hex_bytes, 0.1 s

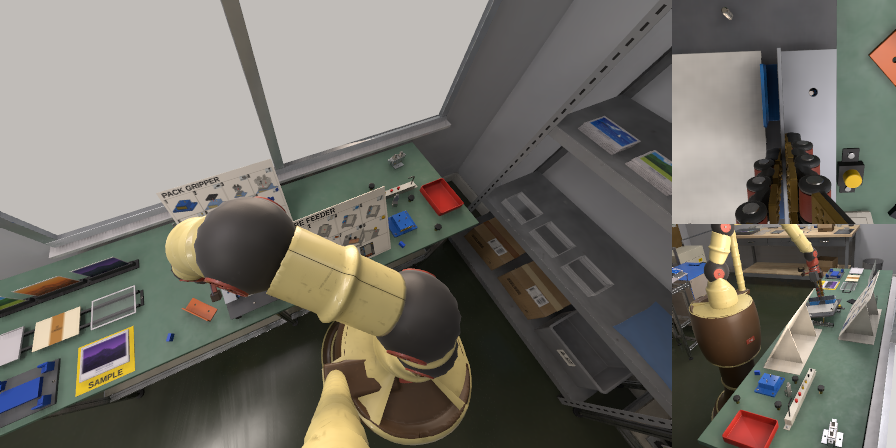R -379 836 245, -9 98 19, -91 0 -41, 2. Base. Camera 955, 0 88 47, 100 -1 0

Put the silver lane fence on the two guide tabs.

7FD80A810800800800FFE800800800
